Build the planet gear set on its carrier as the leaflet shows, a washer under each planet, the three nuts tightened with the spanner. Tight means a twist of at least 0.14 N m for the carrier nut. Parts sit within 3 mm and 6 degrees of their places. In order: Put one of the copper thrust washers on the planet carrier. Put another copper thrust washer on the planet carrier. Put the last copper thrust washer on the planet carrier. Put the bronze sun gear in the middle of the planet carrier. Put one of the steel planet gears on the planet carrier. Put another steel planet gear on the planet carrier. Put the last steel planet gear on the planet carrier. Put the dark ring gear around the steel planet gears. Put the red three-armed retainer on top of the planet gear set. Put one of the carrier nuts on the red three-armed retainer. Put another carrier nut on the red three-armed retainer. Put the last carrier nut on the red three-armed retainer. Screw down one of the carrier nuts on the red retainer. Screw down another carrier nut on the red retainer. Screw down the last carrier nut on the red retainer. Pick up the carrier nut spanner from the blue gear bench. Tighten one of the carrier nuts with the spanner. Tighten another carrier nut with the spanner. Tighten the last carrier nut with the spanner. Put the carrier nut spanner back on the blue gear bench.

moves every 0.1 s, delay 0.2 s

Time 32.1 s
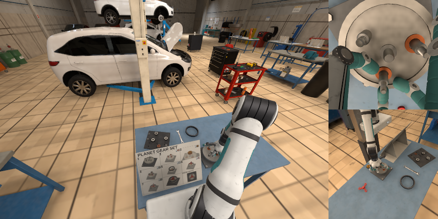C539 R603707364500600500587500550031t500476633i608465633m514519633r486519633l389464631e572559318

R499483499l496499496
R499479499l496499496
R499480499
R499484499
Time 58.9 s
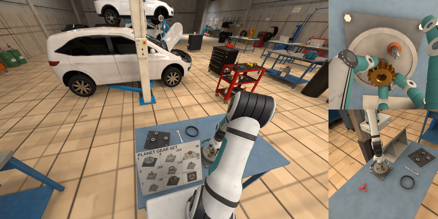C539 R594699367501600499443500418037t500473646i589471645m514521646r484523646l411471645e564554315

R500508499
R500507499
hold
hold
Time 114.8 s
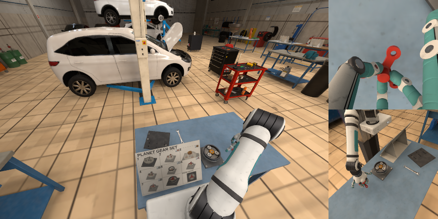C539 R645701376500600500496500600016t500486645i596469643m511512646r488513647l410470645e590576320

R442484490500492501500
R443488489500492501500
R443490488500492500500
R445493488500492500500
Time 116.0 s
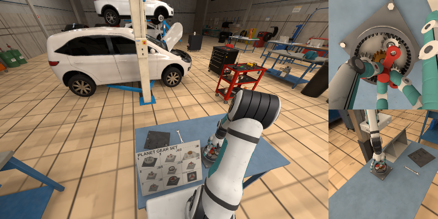C539 R594692367500600499476501597016t500486645i595469643m511512646r488513646l411471645e562550311

R500500498
R500504497502501499500
R500508497503501499500
R500509498503501499500
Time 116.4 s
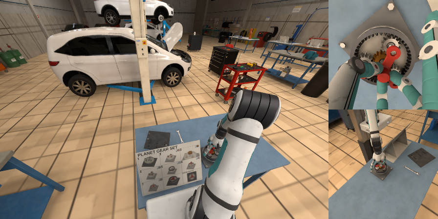C539 R594692367500600500477500597016t500486645i595469643m511512646r488513646l411471645e562550311

R500509499
R500508499
R500507499
hold
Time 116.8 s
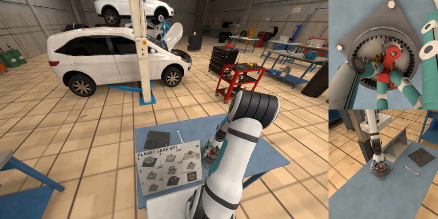C539 R594697367502600503478498597016t500486645i595469643m511512646r488513646l411471646e563551312

hold
Rm490496495r510494494
hold
R499500499t500505498i503499498m493496497r507495496
Rt500502499i501500499m497499499r503499499
Rt500499500i501500500m500501500r500501500
Rm501501500
Rt500499500i502499499r499501500
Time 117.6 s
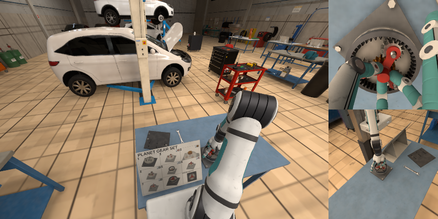C539 R594698367502600503478497597016t500486645i595469643m511512646r488513647l411471645e564552314

Rt500499500m501501500
Rt500496500i503499498m502503500r498503500l496499498
Rt500496500m502504500
Rt500496500i507498495r499503500l491497495
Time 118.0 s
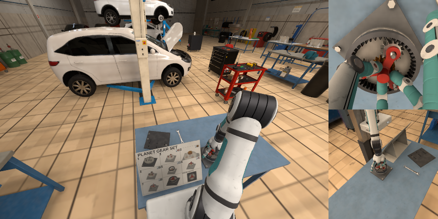C539 R594698367502600503478498597020t500484645i596469643m512514646r487515647l411471645e564552314

Rt500497501i509497493r500502500l487496492
R500498499t500497501i512496490m500502500l487496492
R500492498i511496491l488496491
R500485498i508497494l491497492
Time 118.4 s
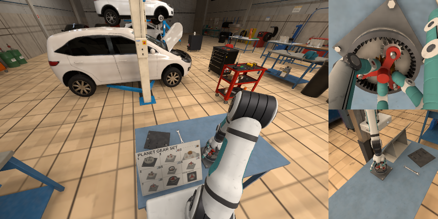C539 R594698367502600503478498597028t500479646i600468640m514517646r486518647l400468639e564552314

R500482499l494498494
R500483499i504499497l496498496
R500487500i505498495
R500492499
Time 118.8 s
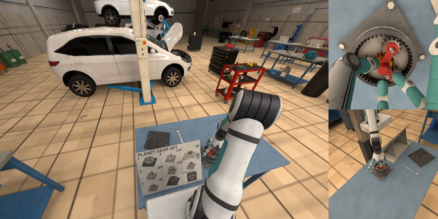C539 R594693367502600503478497597030t500477646i608465634m514518646r486518647l389464630e562550311

Ri504499496
Rl499500500
hold
hold
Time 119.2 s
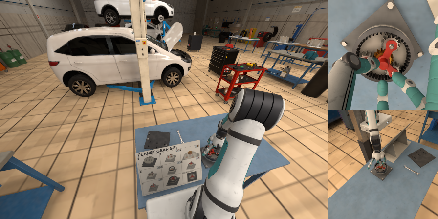C539 R594690367502600503478497597030t500477646i609464632m514518646r486518647l388463629e561548308

Rt500496501m502503501r499503501
Rt500480506m511516506r489516505
Rt500457506m525534506r475535506
Rt500444500m530542501r470542501
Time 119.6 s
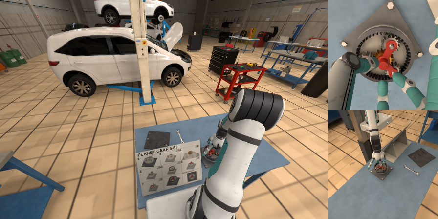C539 R594690367502600503478498597042t500470649i610465632m517523649r483523649l387463629e561548308

Rt500458495m528539494r472539494
Rt500474493
hold
Rm503504498
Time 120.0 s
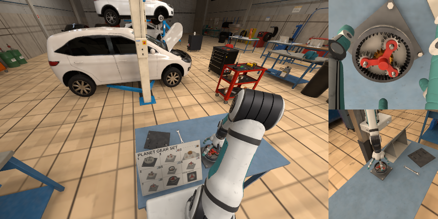C539 R594690367502600503478498597155t500414648i610465632m550569648r450568648l387463629e561548308

hold
Rt500501500
R500496503
R498491509
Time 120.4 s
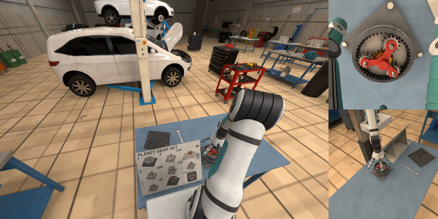C539 R594690367502600503478498597158t500409646i610465632m553573646r447572646l387463629e561548308

R496492515500502500500t500505500i503499497m498497500r503497500
R495497521500506500500t500504501m498498501r502498501
R495502527500509500500t500507502i501499499m496495502r504495502l502501502
R495505532500510500500t500502500i503499497m499498500r501498500l501500500
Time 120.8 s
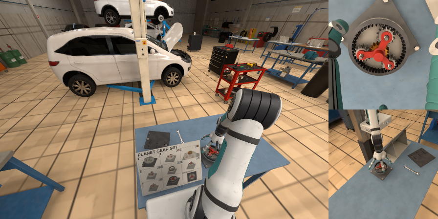C539 R593687372502600503480498598158t500413646i610465632m552571647r449571647l387463629e560548309

R494506535500511500500t500504499m497496499r503496499l500500499
R494506537500512500500t500506499m496495499r504495499l499500499
R493506538500511500500t500509499m495493499r505493499
R493507540501511500500t500509500m494492500r506492500l499500500
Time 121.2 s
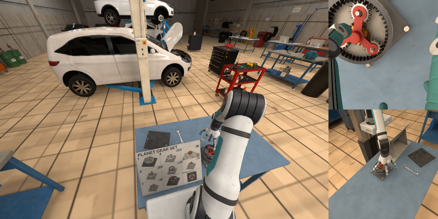C539 R590690387502600502496498600148t500418647i610464632m548566647r452566647l388464630e560554318

R492507541501512501500t500507500m494492500r506492500
R490506539500511501500t500506500m494492500r503496500
R488505536500511500500t500506500m494491500r503495500
R484504533501511500500t500506500m497496500r504494500
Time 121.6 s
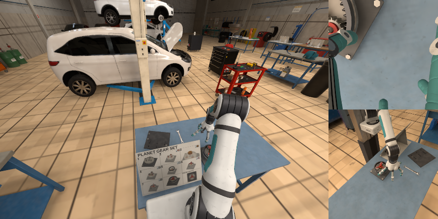C539 R586694407502600500516499599123t500430646i610464632m540556647r459556647l387463629e560566331

R480504529501511500500t500507500m497496500r506492500
R477503524501511500500t500507500m497496500r506491500
R473502520501512500500t500507500m495494500r507491500
R469502517501512500500t500507500m494492500r506491500
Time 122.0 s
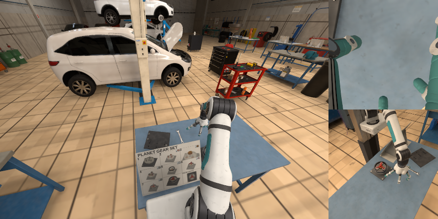C539 R578696420502600500533499594105t500438646i610464632m536549647r465548647l387464629e556575338

R464501514500511500500t500507500m494491500r507491500
R460499511500511501500t500508500m494491500r503496500
R458498509501511501500t500509500m493491496r503496500
R458499508501511500500t500510498m493491493r503496498
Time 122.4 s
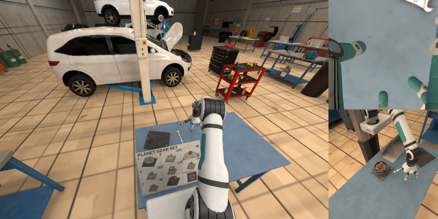C539 R565696426502600500547499588086t500446646i610464632m530541647r472539647l387464629e551577341

R460500505500511500500t500511494m494491490r505493494
R462501500500511501500t500511490m497496494r506492490
R462503493500512501500t500510488m498496494r506492488
R461504484500514501500t500504494m497496495r502497494
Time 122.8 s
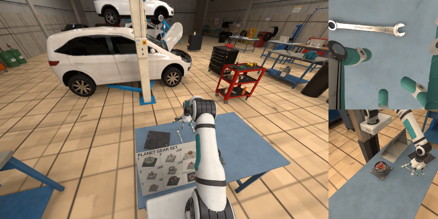C539 R547697429502600500562499578061t500460642i610464632m521529638r476532643l387464629e543579343

R460506474500515501500t500504496r502497496
R460509464500516501500t500506499m497496499r503496499
R461512458500516500500t500508499m497496500r503496499
R463513455500516500500t500506500m497496500
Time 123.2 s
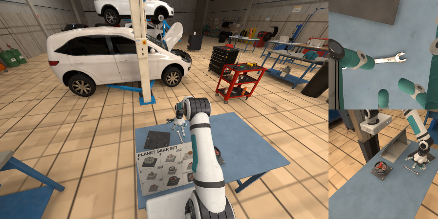C539 R530700421501600500578500563048t500468633i610464632m518525633r481526633l387464629e535575341

R464513455500516501500t500505500m497496500r503496500
R464513456500517501500t500504500m497496500r503496500
R469513461500515501500t500504500m497496500r503495500
R477512469500510501500t500500499m499499499r501499499
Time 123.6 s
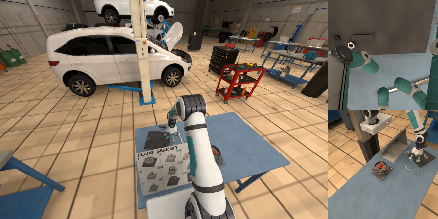C539 R513706402501600500591500542034t500476633i610464632m515520633r484522633l387464629e526568335

R486511480500506501500t500502498i502499498m498498498r502498498l501500501
R495510491t500501500i503499497m499499500r501499500l501500500
R500507498t500501500m500499500r501499500
Rt500502499i501500499m498497499r502497499l501500501
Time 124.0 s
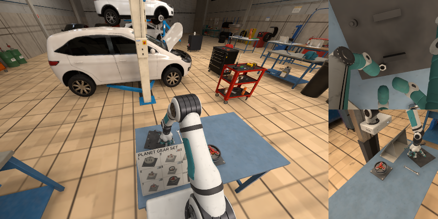C539 R504712391500600500596500529027t500479632i610464632m512517632r487518632l388464630e520566332

Rt500505497i497501502m497495497r503495497l503501502
R501499499t500500501i503499497m500500501r500499501l496499496
Ri504499496
Ri507498493
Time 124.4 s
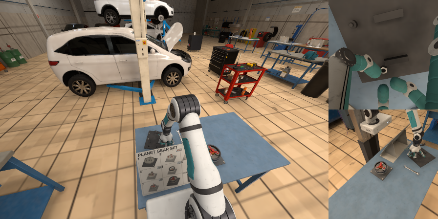C539 R504713391500600500596500529020t500482630i607465635m511514631r489515631l391465633e520567333

R502499499i504499496
R503499499
hold
hold
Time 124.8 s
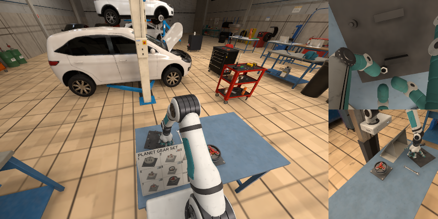C539 R504713390500600500596500529024t500480632i609465633m512516633r488516633l387464629e520567333

R501499500
hold
R501500499
R501505499
R502510499500501500500
R502511499
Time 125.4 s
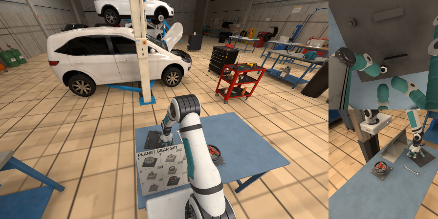C539 R504713391500600500596500529024t500480632i608465633m512516633r488516633l387464629e520567333

R502509499500501500500
R501506499
R501504499
R501502499
